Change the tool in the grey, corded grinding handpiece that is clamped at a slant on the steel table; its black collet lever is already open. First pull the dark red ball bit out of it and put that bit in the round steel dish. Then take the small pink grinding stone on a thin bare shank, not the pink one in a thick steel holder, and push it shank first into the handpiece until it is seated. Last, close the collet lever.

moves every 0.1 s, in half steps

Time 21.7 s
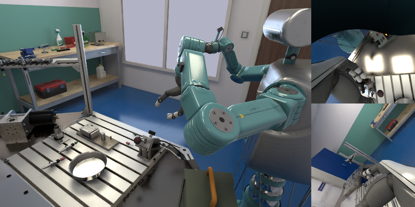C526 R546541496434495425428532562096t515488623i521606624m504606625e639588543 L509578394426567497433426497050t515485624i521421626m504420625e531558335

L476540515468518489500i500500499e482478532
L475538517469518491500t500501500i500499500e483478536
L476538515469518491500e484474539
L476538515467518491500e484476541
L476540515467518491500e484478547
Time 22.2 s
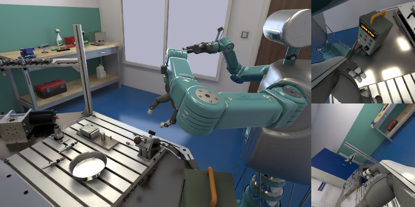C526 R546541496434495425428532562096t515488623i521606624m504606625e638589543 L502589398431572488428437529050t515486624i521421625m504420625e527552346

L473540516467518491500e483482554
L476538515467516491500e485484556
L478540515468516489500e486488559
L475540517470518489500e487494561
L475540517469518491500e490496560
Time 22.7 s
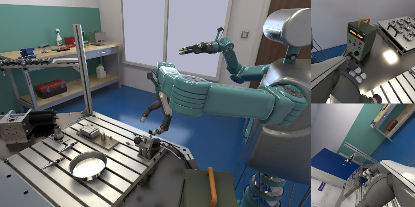C526 R546541496434495425428532562096t515488623i521606624m504606625e639588543 L496599402436573477430456556050t515486624i521421625m504420625e523548360

L480536514473516493500e494492555
L483526511479514495500e498484548
L490514505487508495500
hold
L500502500
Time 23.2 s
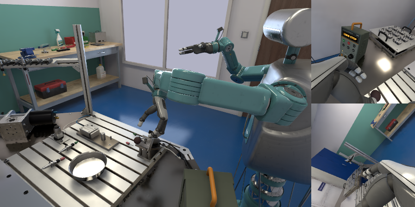C526 R546541496434495425428532562096t515488623i521606624m504606625e639588543 L493604403437572471433468567050t515486624i521421625m504420625e522546371

hold
L500502500t500498500i500502500m500502500
L496510501i500501500m500501500e500496506
L489520500t500490499i500506499m500503499e500494511
L483528500t500497500i500503500m500503500e500498513
L480534497t500491499i500506500m500504500
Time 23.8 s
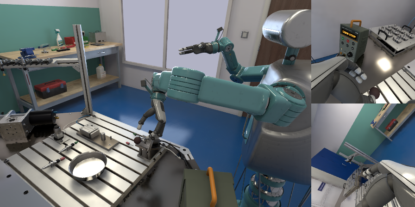C526 R545541497434495425428532562096t515488623i521606624m504606625e638589543 L490608403437572471433468567041t515480624i521425625m504423625e522546372

L479534495t500502500i500500501m500502500
L477530494i500499500
L481524493
L487518493
L491510495
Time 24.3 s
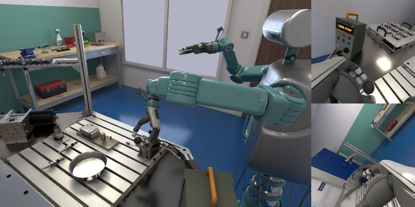C526 R546541496434495425428532562096t515488623i521606624m504606625e638589543 L486615402437572471433468567041t515481624i521425625m504425625e521550373

hold
hold
hold
L502498501t500496500i500504500m500504500
Lt500491500i500510500m500509500
Lt500489500i500511500m500511500
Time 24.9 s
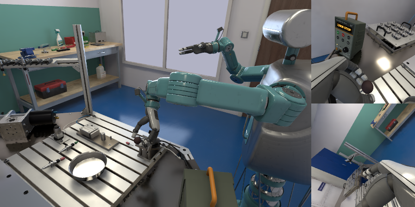C526 R546541496434495425428532562096t515488623i521606624m504606625e638589543 L485615402437572472433468567030t515476624i521431625m504431625e521550373

Lt500490500i500512500m500511500
Lt500496500i500503500m500504500
Lt501493498i500506498m500500499
Lt502483494i499512495m500501498
L500500500t503475491i499517494m500505497
Li499517494
Lt503475491i499519493m500506498
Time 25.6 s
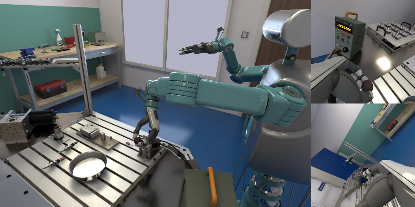C526 R546541496434495425428532562096t515488623i521606624m504606625e638589543 L485615401437572472433468567020t515471624i521434625m504438624e521550373

L501498498
hold
L499496496i499519494
L498494495
L496494492
L495492490
L495492490
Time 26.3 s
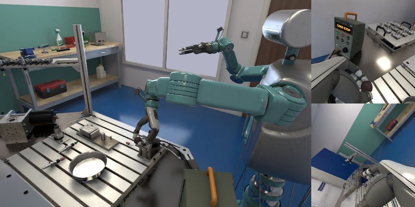C526 R546541497434495425428532562096t515488623i521606624m504606625e638589543 L484614401437572472433468567021t514471624i520434625m504438624e521549373

L494490487
L496494492
L496496494
L494494492
L494490487
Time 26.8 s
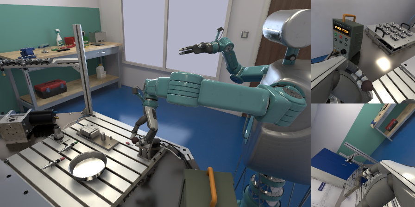C526 R546541496434495425428532562096t515488623i521606624m504606625e638589543 L483613398437572472433468567020t515471624i520434625m504438624e521549371

hold
L499498497
hold
hold
L485494488498504499500t503477493i500518494m501505499
L471490479495510496500t503480494i500517495m501504499
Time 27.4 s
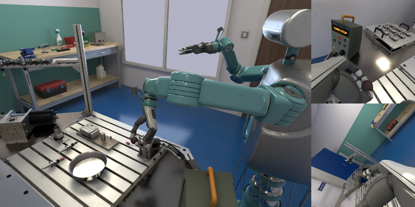C526 R546541496434495425428532562096t515488623i521606624m504606625e638589543 L482612397436572472434468568021t515471624i520434625m504438624e522548369

L462498482492520493500t503482494i500515495m500503499
L458510494491528490500t503483495i500514496
L456516499489532488500t502484495m500502499
L455518501488532487500t502485496
L456518499487532489500
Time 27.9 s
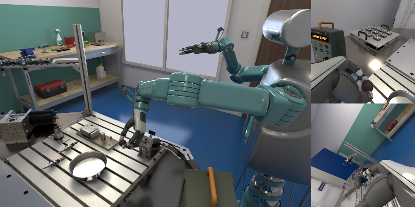C526 R546541496434495425428532562096t515488623i521606624m504606625e638589543 L471614395438576480450481584021t515471624i522434626m504438624e521550371

L455518501489534490500t502486496i498513496
L456516499489534490500
L456516499489532488500
L455516501489532488500
L455518501489532490500
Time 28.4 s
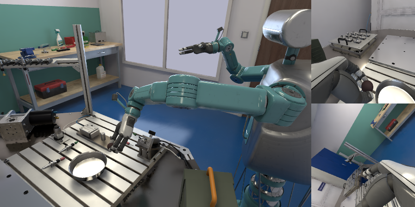C526 R546541496434495425428532562096t515488623i521606624m504606625e638589543 L459619395442581490475494597021t515472624i521434626m504438624e521552374

L455516501489532490500e498520506
L453516501489532490500e497528501
L454518499489532490500e497530501
L452522498489532488500e498526506
L449524499489532488500
